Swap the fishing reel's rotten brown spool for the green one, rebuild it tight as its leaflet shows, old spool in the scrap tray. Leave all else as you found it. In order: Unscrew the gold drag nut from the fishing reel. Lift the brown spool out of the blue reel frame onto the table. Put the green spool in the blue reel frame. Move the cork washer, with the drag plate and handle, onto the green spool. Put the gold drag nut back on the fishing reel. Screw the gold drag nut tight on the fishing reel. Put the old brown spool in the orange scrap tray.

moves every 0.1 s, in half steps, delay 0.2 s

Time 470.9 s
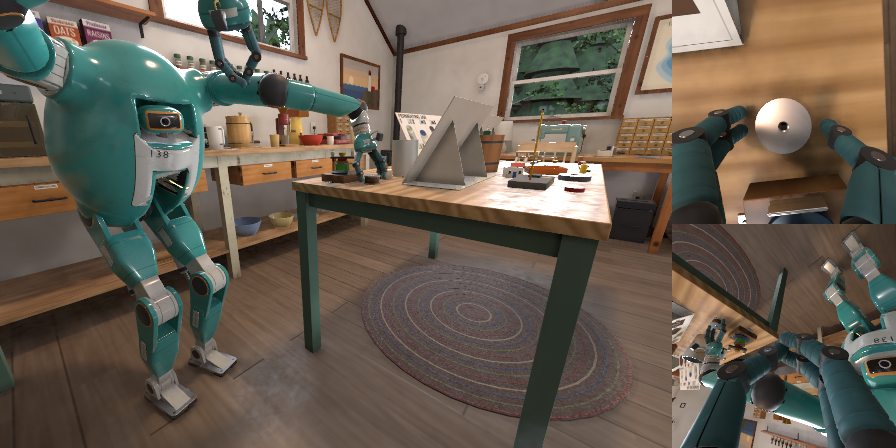C517 R450468413504584554402513487000t500497645i512503646m488503646e389453352 L529535498519595476422500438082t500550646i512451646m488451647e455466472

Lt500494500i500504500m500504500
Li500505500m500505500
Lt500494500i500505500
Li500505500m500505500
Lt500499500i500505500m500505500
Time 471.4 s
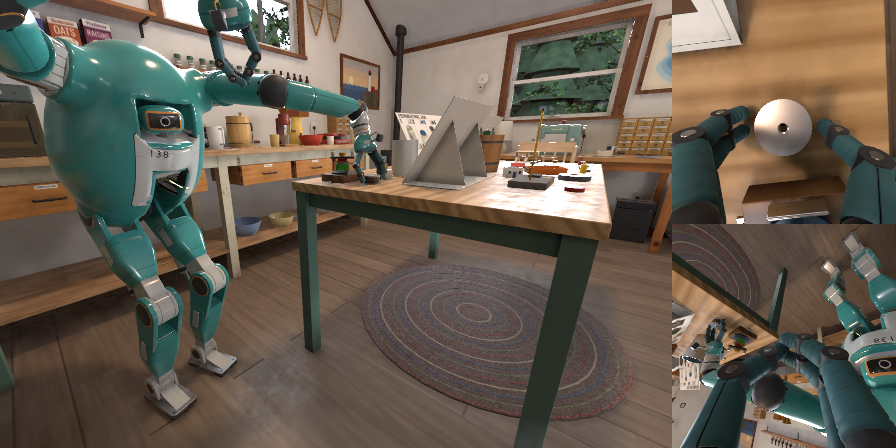C517 R450468413504584554402513487000t500497645i512503646m488503646e389453352 L529536498519595476422500438074t500545646i512454646m488454647e455467472

Lt500499500i500505500m500505500
Lt500496500i500505500m500505500
Lt500495500i500505500m500505500
Lt500495500i500505500m500505500
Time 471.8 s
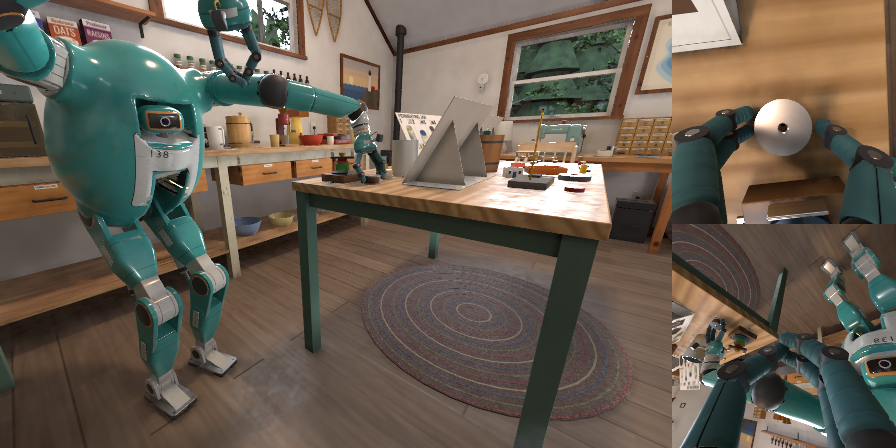C517 R450468413504584554402513487000t500497645i512503646m488503646e389453352 L529536498519595476422500438066t500543646i512460646m488460647e455467472

Lt500495500i500505500m500505500
Lt500495500i500505500m500505500
Lt500495500i500505500m500505500
Lt500495500i500505500m500505500
